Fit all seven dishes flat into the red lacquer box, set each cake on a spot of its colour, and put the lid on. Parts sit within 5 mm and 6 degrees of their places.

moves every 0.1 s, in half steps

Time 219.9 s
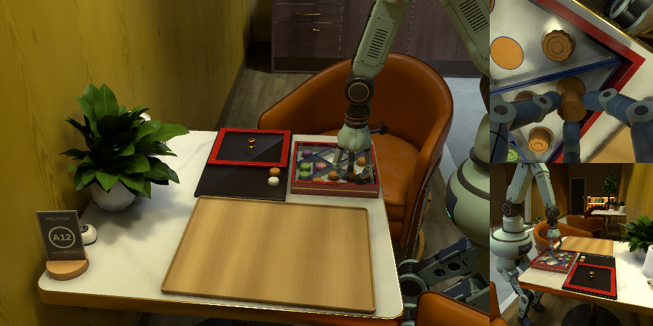C530 R570685548500600499489499401025t500480646i518511646m482510646e600541541

hold
hold
R502502500
R502504500
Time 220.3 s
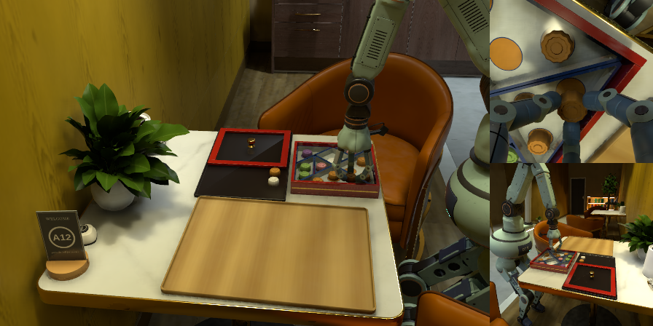C530 R570685548500600499489499401025t500480646i518511646m482510646e600541541

R504506503
R504508503
R502510502
R502508500
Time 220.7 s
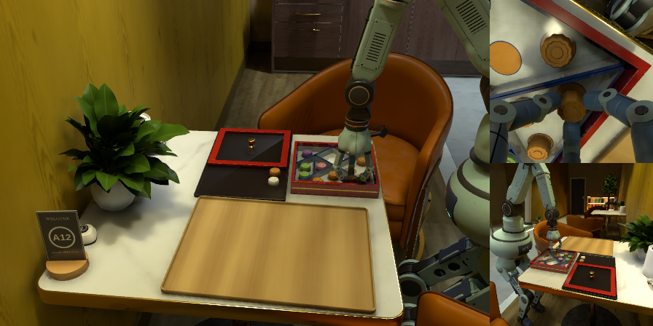C530 R571687548500600499489499401025t500480646i518511646m482510646e598542542

R502506500
R502506500
Ri495496498m507495497
hold
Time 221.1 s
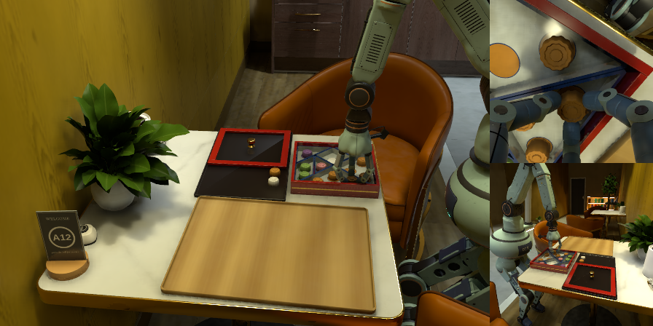C530 R571688548500600499489499401025t500480647i518511646m482510646e597543542

hold
R498496498
R496496497
R496498499
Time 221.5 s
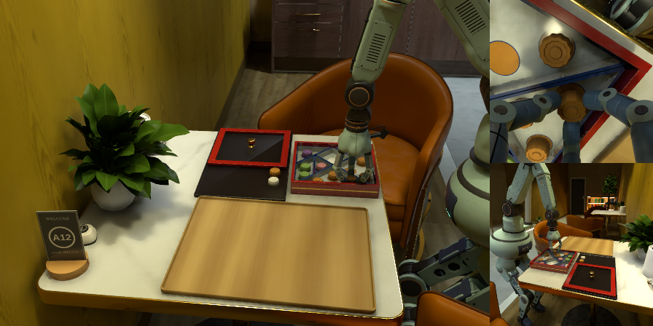C530 R571688548500600499489499401025t500480647i518510646m482510646e598542542

hold
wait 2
Rt500503499i497498499m503498499
Rt500501500i499500500m501500500
Rt500498500i502501500m498501500
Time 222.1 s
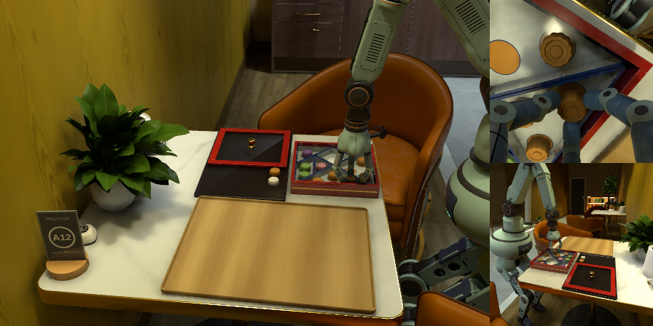C530 R570688548500600499489499401026t500480647i519511647m482511647e598543542

Rt500497500i502501500
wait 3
Rm499500500
hold
hold
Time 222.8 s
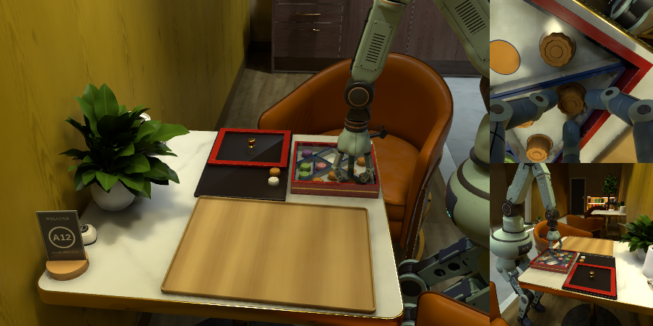C530 R570687548500600499489499401031t500477647i520512647m480511647e598543542

R500486500
R498472500500502500500
R484466501500508500500
R464470506500516500500
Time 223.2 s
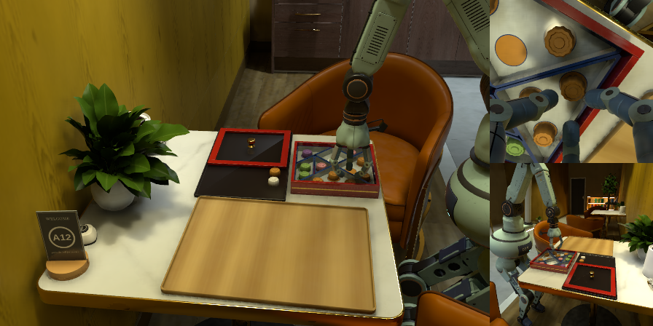C530 R568682548500600499485499401031t500477647i521512647m480511647e602540541

R441484510500524500500
R425496511500530500500
R419500510500534498500
R421500509500534500500
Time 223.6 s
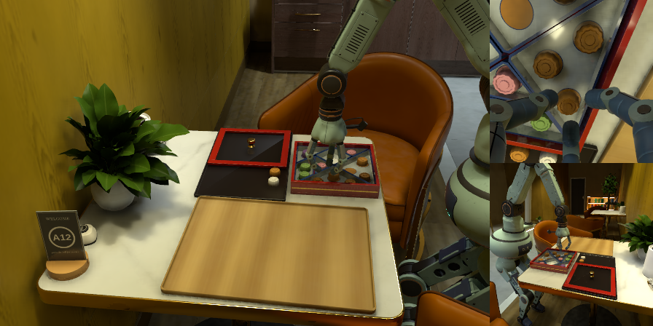C530 R552680550501600499462500407031t500477647i521512647m480511647e597543541

R424500507500534502500
R423500509500534502500
R421500510500534500500
R421500510500534500500
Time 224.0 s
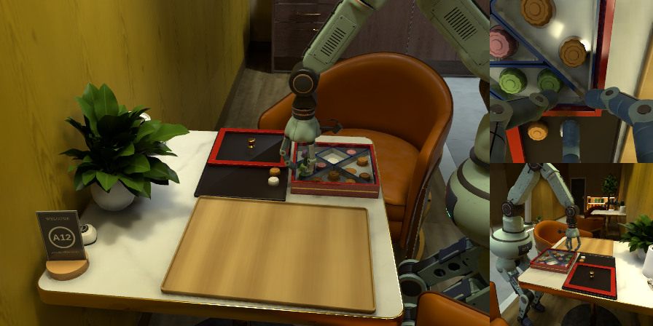C530 R535680552501600499440500420031t500477647i521512647m480511647e589549542

R421500510500534502500
R421504510502534502500
R436516507502526500500
R455530504500518500500
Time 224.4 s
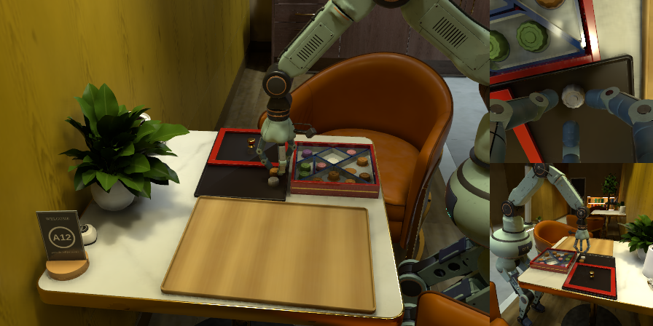C530 R519683554501600500424500436031t500477647i521512647m480511647e581558543

R477534502500510502500
R494530501
R500516500
R500506500
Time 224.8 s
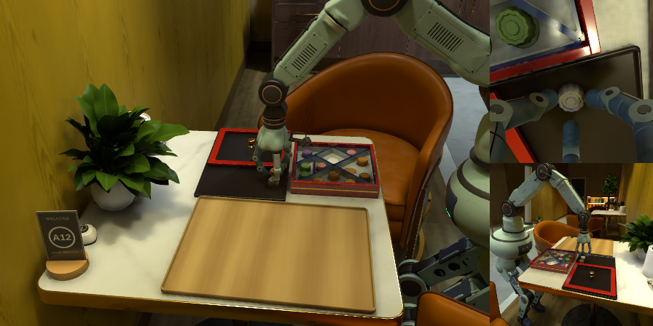C530 R518688554500600500422500438031t500477647i521512647m480511647e578563544

hold
hold
R500504500t500497500i502501500m497502500
R500510500
R500514500i502501500
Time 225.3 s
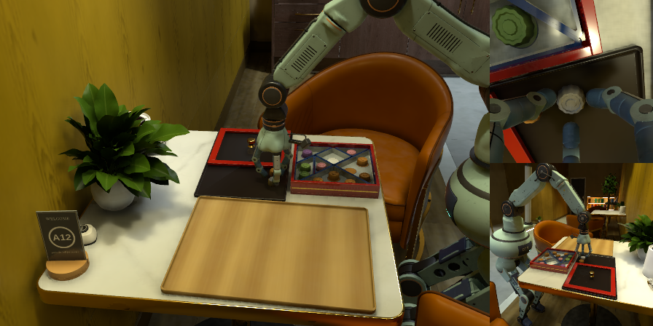C530 R517689554500600500422500438035t500474647i522513647m477513647e577564544

R500516500
R500516500
R498512500
hold
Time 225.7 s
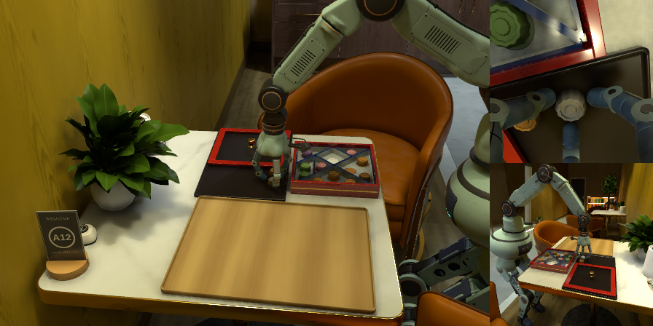C530 R517692554500600500422500438037t500474647i523513647m477513647e576566544

R500502500
hold
hold
Rt500506500i496498500m505498500
hold
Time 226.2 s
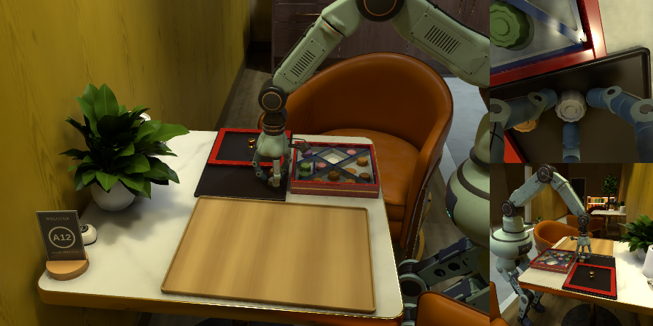C530 R517692554500600500422500438032t500477647i521512647m479512647e576566544

Rt500506500i496498500m505497500
Rt500506500i496497500m505497500
Rt500502499i498499499m502499499
Rt500505497i494496497m506496497
Rt500506497i492496496m507495496
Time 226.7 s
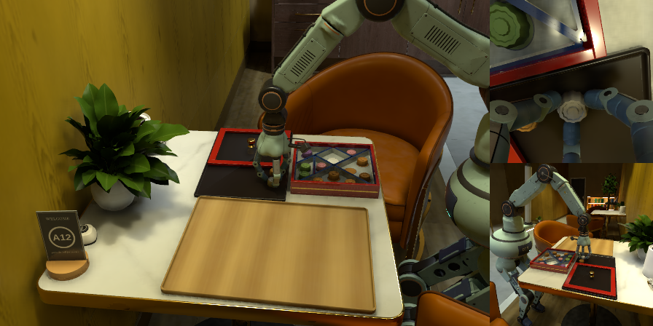C530 R517692554500600500422500438026t500480647i519511647m481511647e576566544

Ri493496497
hold
R500498500
R500486498
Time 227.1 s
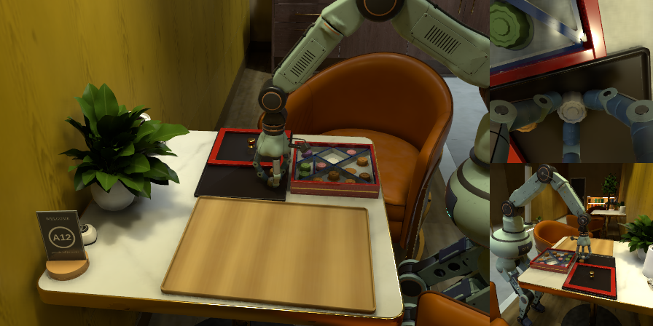C530 R517692554500600500422500438025t500481647i519511646m482511646e576566544

R500474498
R502460500
R507450505
R531458520500504500500
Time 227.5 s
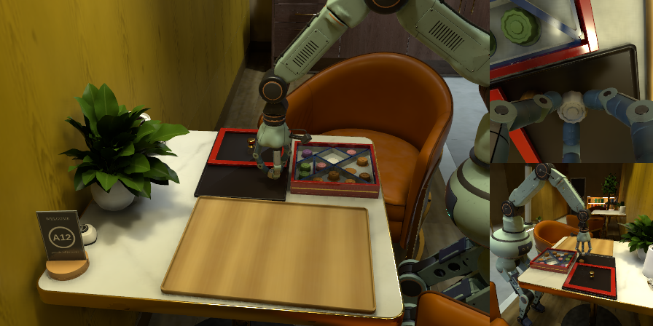C530 R518684555499600500422499438025t500481647i519511646m482511646e579560543

R557474532500508500500
R572486543500508500500
R575494548500508498500
R577498550500508498500
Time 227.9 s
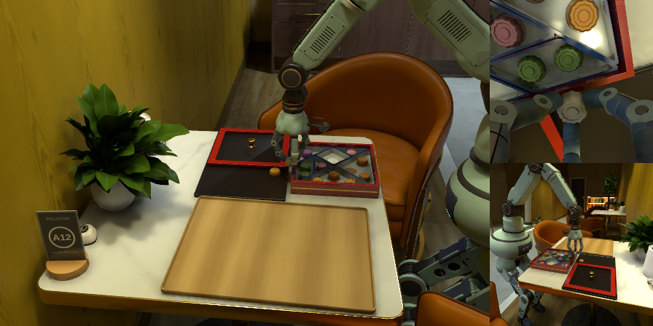C530 R532680563499600500418499442025t500481647i519511646m482511646e588552547

R575498550500508500500
R575498550500508500500
R575498548500508498500
R575500548500508498500
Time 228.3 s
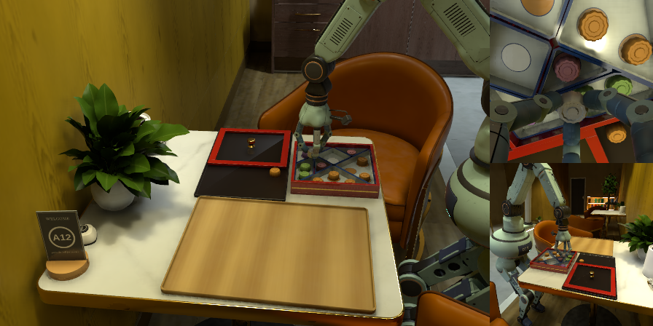C530 R549680574499600500415499447025t500481647i519511646m482511646e595547552

R573502547500508498500
R562508541500508498500
R547514531
R526524515500502498500
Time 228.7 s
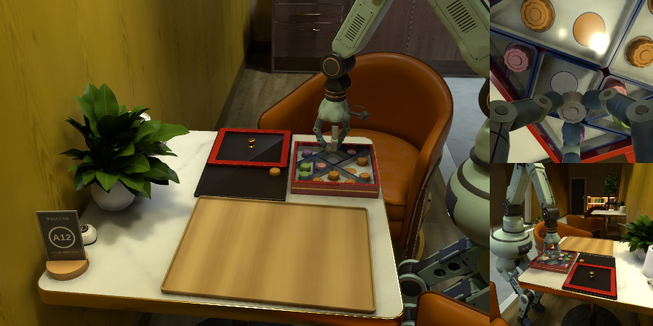C530 R562681583499600499412499452025t500481647i519511646m482511646e600545556

R510526504
R500518500
hold
hold
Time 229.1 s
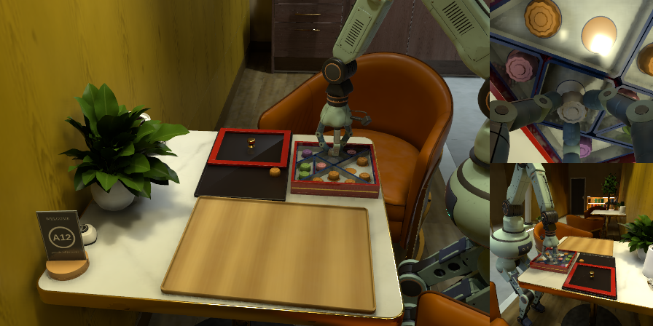C530 R563685583500600500412500452025t500481647i519511646m482511646e598547558

hold
R502502500
R502504500
R502506500i493497497m507497497
R502506500
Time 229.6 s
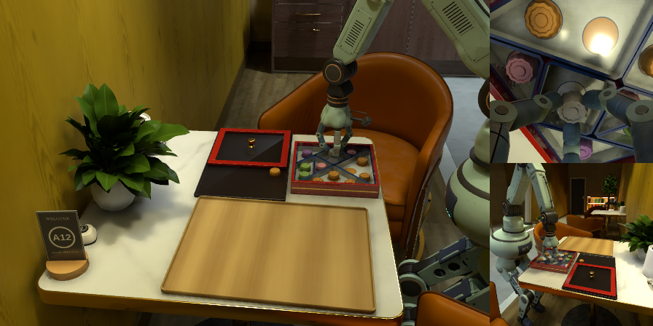C530 R563686583500600500412500452025t500481647i519511646m482511646e598548558

R502506500
R502508500
R502508500
hold
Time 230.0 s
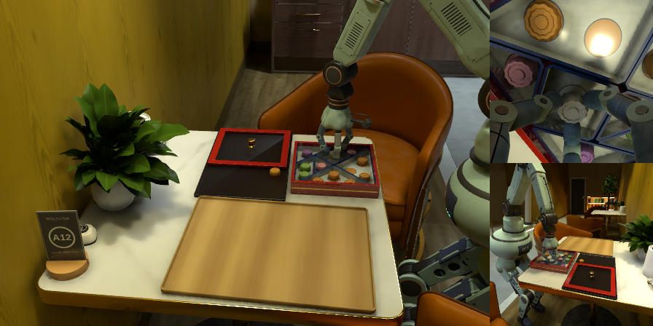C530 R564688583500600500412500452025t500481647i519511646m482511646e597549559

R500502500
hold
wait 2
Rt500502499i496499499m503498499
Rt500499500i499500500m501500500
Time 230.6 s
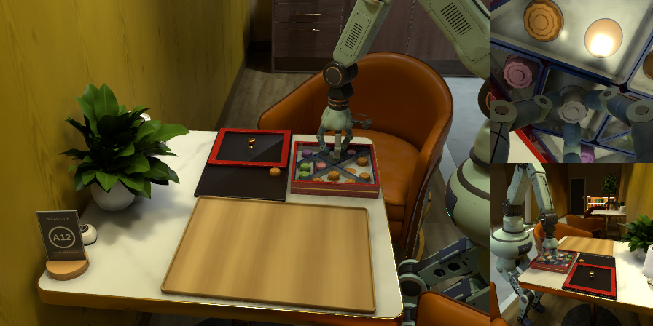C530 R564688583500600500412500452026t500480647i519511647m482511647e597549559

Rt500498500i502501500m498501500
Rt500497500i503502500m497502500
hold
Rt500497500i501500500m499500500
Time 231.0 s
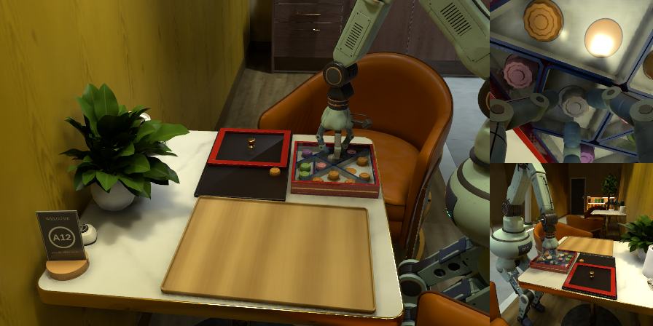C530 R564688583500600500412500452033t500476647i522513647m479513647e597549559

Ri499499500
hold
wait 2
R500488500
R496474499
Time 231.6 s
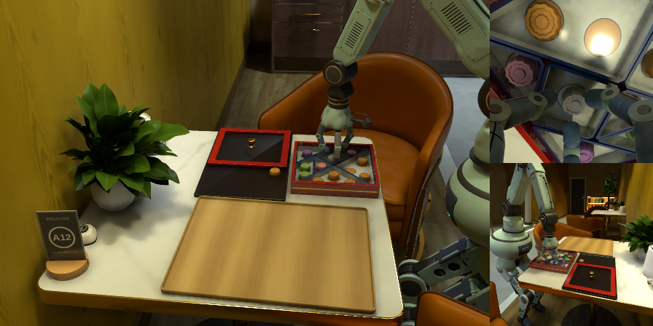C530 R564686584500600500412500452032t500476647i521512647m479513647e597548559

R485466495500502500500
R468468488i501500500
R443478478500502500500
R424492470500504500500
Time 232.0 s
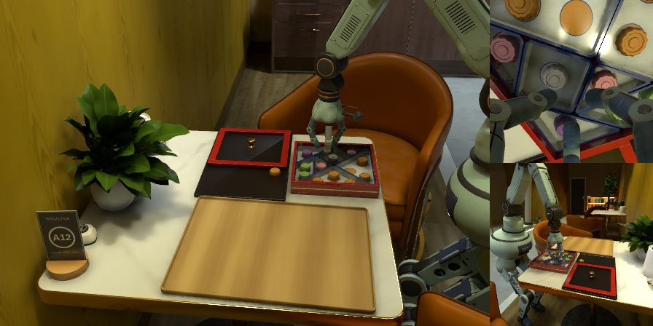C530 R554680580500600500411500454033t500476647i521512647m479513647e598546555

R416498467500504500500
R416500469500504502500
R416500469500504502500
R416500467
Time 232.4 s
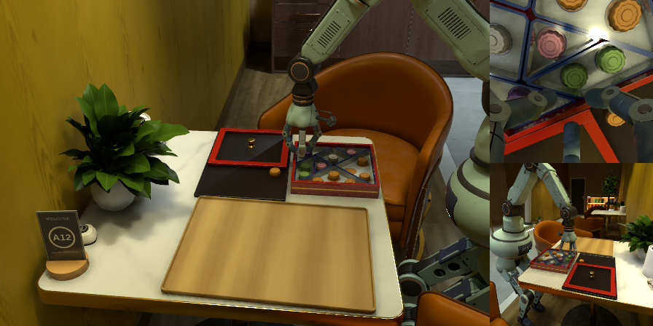C530 R536680573500600500410500456033t500476647i521512647m479513647e590552552

R416500469500504502500
R418504471500504502500
R437518477
R460532483500502500500
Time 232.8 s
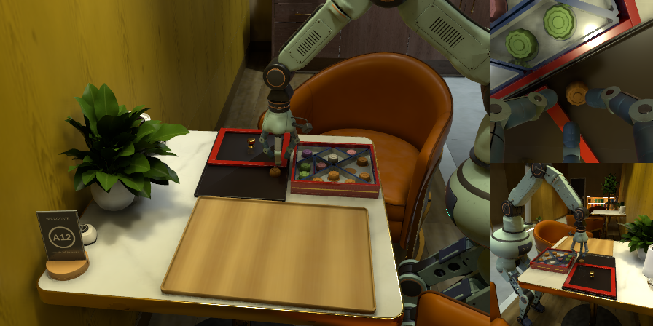C530 R520683567500600500409500458033t500476647i521512647m479513647e582559549

R481534493
R492530499500500502500
R500516500
hold
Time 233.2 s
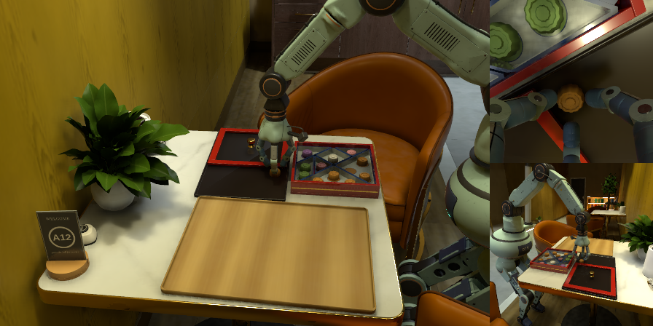C530 R519688567500600500409500459033t500476647i521512647m479513647e578564549

R500500500
hold
Rt500498500i501501500m498501500
R500504500
R500508502i501501500
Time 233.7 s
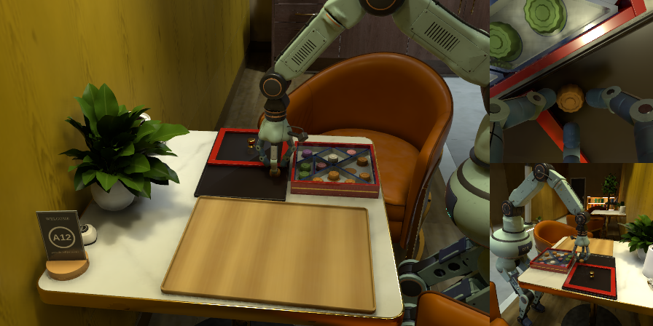C530 R519688567499600500409500459035t500474647i522512647m478513647e578564550

R500514502i501501500
R502518502
R500518500
R500512500
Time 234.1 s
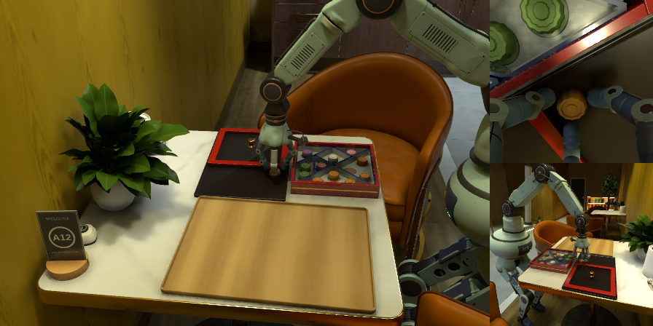C530 R519692567500600500409500459037t500474647i523513647m477514647e577566550

R500506500
hold
hold
hold
Rt500506500i495497500m505497500
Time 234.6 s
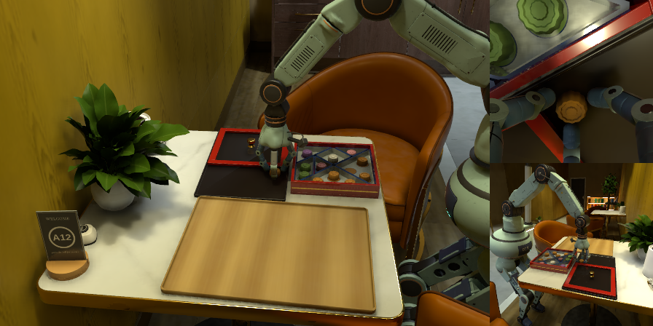C530 R519693567499600500409499459037t500474647i523513647m477514647e577567550

hold
Rt500506500i495497500m505497500
Rt500506500i495497500m505497500
Rt500503499i497498499m503498499
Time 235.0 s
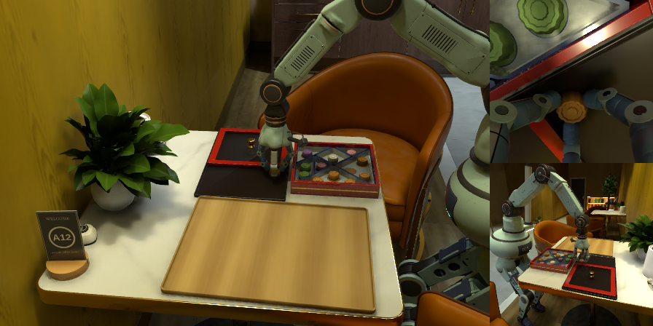C530 R519692567499600500409499459026t500480648i519511648m481511648e577567550

Rt500505497i493496496m507495496
Rt500506497i492495496m508495496
Ri492496496
Rm507496497
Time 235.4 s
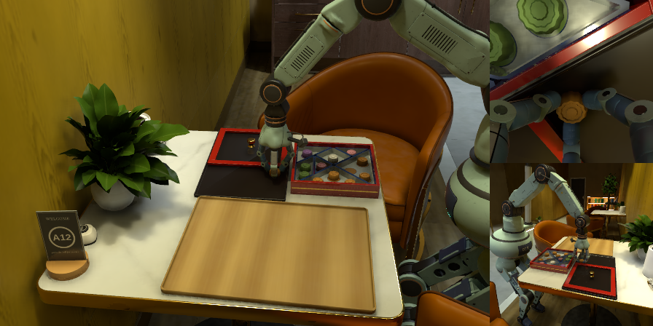C530 R519693567499600500409499459025t500480647i518510647m482511647e577567550

hold
hold
R500486500
R500470502
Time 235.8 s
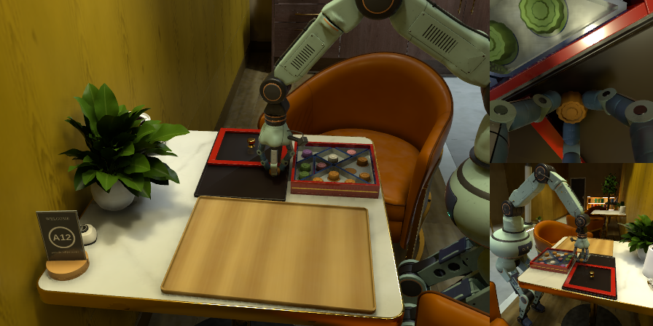C530 R519690567499600500409499458025t500480647i518510647m482511647e577566550

R504454501
R512448500500498500500
R536456500500490500500
R565474501500480500500
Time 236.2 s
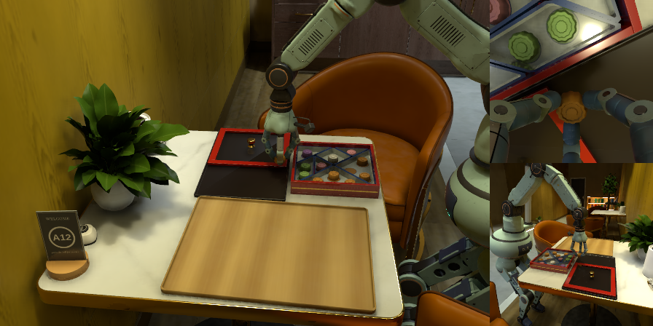C530 R524681567499600500411499454025t500480647i518510647m482511647e583558549

R583488502498476498500
R589498501498474498500
R589502501500474500500
R589500501500476500500
